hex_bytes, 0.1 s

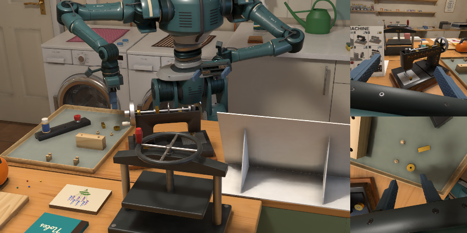R -265 762 1803, 0 100 0, -29 0 96, 46. L 111 659 1799, -37 6 -93, -90 21 38, 110. Base. Camera 888, -1 42 91, 100 3 0

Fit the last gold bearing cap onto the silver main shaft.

8728988868028007E995080080080080080080000D800800800
